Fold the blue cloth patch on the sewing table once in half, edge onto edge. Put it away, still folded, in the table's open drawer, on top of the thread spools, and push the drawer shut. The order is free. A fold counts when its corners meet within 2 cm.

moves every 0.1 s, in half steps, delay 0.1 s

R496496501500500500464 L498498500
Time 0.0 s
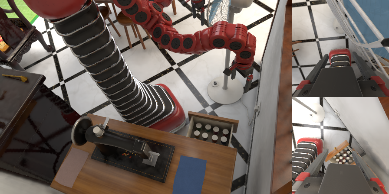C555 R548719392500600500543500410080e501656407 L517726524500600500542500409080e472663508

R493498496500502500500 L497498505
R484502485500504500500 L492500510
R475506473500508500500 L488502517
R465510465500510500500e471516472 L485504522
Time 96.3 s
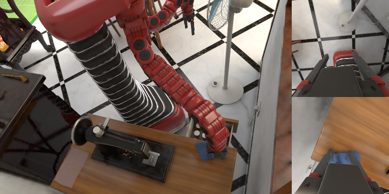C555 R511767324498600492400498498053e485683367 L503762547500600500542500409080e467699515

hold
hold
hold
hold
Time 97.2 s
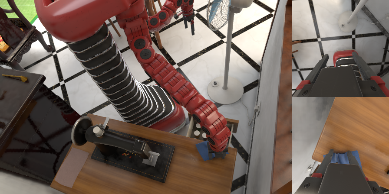C555 R512766324497600492400497498046e486681366 L503762547500600500542500409080e467699515

R497506503499500502503
hold
hold
hold
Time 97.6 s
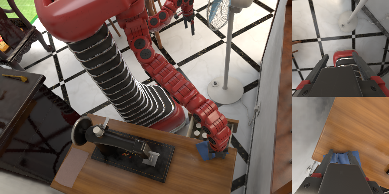C555 R512766324497600492400496498048e486682367 L503762547500600500542500409080e467699515

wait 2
R501506504500500502490
R505506503501500504490
R505506503501500504490
R503506503
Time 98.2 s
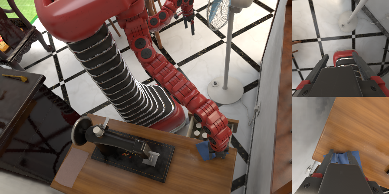C555 R513766324496600492400496498038e488680366 L503762547500600500543500409080e467699515

R497506505500500502503
hold
hold
hold
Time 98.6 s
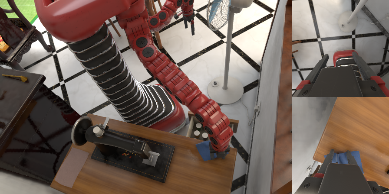C555 R513766323496600492400496498041e488680366 L503762547500600500542500409080e467699515

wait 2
R495508505500500498500
R495508505499500496500
R495508505499500494500
R497508505498500492500e479512505
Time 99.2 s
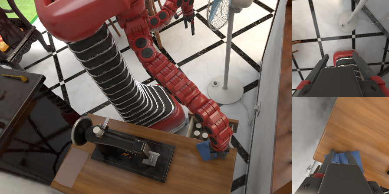C555 R513766323497600491400497498041e486681367 L503762547500600500542500409080e467699515

hold
hold
hold
hold
